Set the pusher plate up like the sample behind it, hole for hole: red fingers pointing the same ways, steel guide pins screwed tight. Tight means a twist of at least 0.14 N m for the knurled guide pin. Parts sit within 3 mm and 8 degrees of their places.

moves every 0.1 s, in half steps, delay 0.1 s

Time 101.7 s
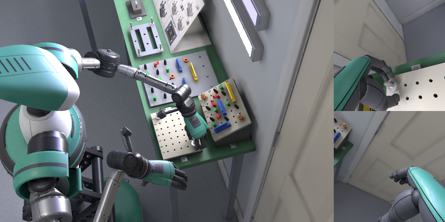C558 R479835389500600500599500514096t515488623i521606624m504606625r487607622l472604602e422810309 L505913465500600500436500577035t515478624i524428626m506429625r490459566l478460559e421864527

L501498498500378497500t500497500i500504500m500503500
L502500497501376498500t500495500i500506500m500505500
L502502497501376498500m500505500
L500504497503376500500t499496500i500506500m500505500
L500506497503378500500t499496500i500506500m500505500e535512401
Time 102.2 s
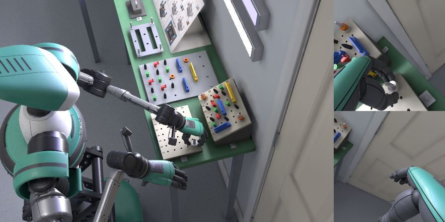C558 R479835389500600500599500514096t515488623i521606624m504606625r487607622l472604602e422811309 L505913465501600499402501482025t516474624i524434626m506433625r490459566l479461560e411878513

L501502498503378500500t500496500i500506500m500505500
L503498500504384498500t500496500i499501500m500501500
L498498499503424500500t501497499i499502499m500502499e535488428
Lt502490497i499505498m500504498r500500498l500500498
L499500502502498501500t502485495i499509497m499509496r500500497
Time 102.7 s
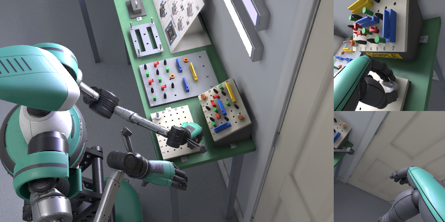C558 R479835389500600500599500514096t515488623i521606624m504606625r487607622l472604602e422811309 L505914465501600501449502414019t514471624i524438626m507436626r490459566l479461560e420878489

L499498502502512501500t502484495i498509497m499509496l501500497
L499498502502550501500t502484495i498509497r500500497
L499498502500590500500m500508497r500500497l501499497
L499498502500616500500r500500497
L499498502498622499500r500500497l500500498
